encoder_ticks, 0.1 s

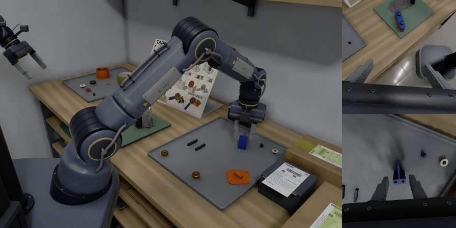R joints 58 33 5 72 -16 60 -25, 337 -648 62, 0 0 -100, -40 -92 0, 44. L joints 17 34 22 73 3 76 -91, 538 171 225, -2 -57 -82, -100 4 0, 110. Torso joints 480. Base. Camera -522 -411 607, 88 3 -47, 3 -100 0
2710,2424,2100,2864,1862,2728,1765,44,2246,2433,2301,2882,2081,2908,1011,110,480,0,0,2048

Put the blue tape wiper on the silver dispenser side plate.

2711,2431,2099,2868,1861,2715,1766,44,2246,2433,2301,2883,2081,2908,1011,110,480,0,0,2048
